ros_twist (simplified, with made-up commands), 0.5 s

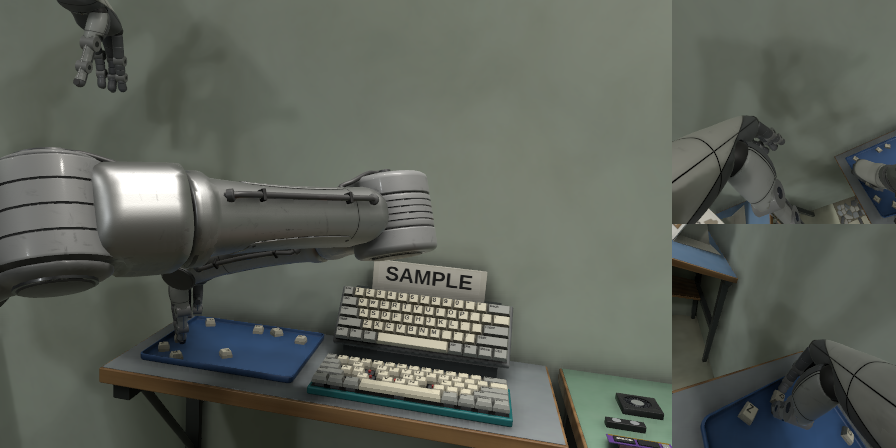R 619 -192 21, 0 0 -100, 92 40 0, 5, tips 16 36 134, 17 65 136, 7 47 80, -11 44 71. L 584 -67 441, 0 0 -100, -100 0 0, 104, tips 9 10 133, 25 -112 135, 6 -113 135, -11 -113 131. Base. Camera -398 -495 407, 98 4 -17, 5 -100 6

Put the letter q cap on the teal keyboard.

right_twist: {linear: {x: 0.001, y: 0.000, z: 0.014}, angular: {x: 0.00, y: 0.00, z: 0.00}}
right_gripper: {position: 0.000}
right_thumb: {thumb_x: -0.001, thumb_y: 0.004, thumb_z: -0.002}
right_index: {index_x: 0.000, index_y: 0.000, index_z: 0.000}
right_middle: {middle_x: 0.000, middle_y: 0.000, middle_z: -0.007}
right_ring: {ring_x: 0.000, ring_y: 0.000, ring_z: -0.004}
left_twist: {linear: {x: 0.000, y: 0.000, z: 0.000}, angular: {x: 0.00, y: 0.00, z: 0.00}}
left_gripper: {position: 0.104}
left_thumb: {thumb_x: 0.000, thumb_y: 0.000, thumb_z: 0.000}
left_index: {index_x: 0.000, index_y: 0.000, index_z: 0.000}
left_middle: {middle_x: 0.000, middle_y: 0.000, middle_z: 0.000}
left_ring: {ring_x: 0.000, ring_y: 0.000, ring_z: 0.000}
cmd_vel: {linear: {x: 0.000, y: 0.000}, angular: {z: 0.000}}
